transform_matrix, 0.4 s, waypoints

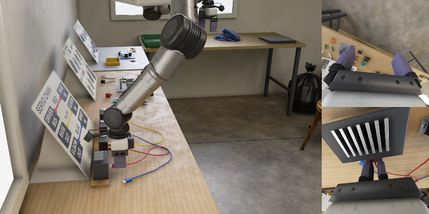R -263 -377 866, 0 0 -100, 33 95 0, 13. L 458 189 1182, 0 0 -100, 0 -100 0, 94. Base. Camera -618 -1353 1475, 43 82 -37, 89 -46 0
right matrix: -0.945 0.327 -0.004 -0.263 0.327 0.945 -0.002 -0.377 0.003 -0.003 -1.000 0.866; gripper: 0.013
left matrix: 1.000 0.000 0.000 0.458 0.000 -1.000 0.000 0.189 0.000 0.000 -1.000 1.182; gripper: 0.094
base: 0.000 0.000 0.000

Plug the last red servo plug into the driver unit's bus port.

right matrix: -0.945 0.327 -0.004 -0.274 0.327 0.945 -0.002 -0.373 0.003 -0.003 -1.000 0.865; gripper: 0.006
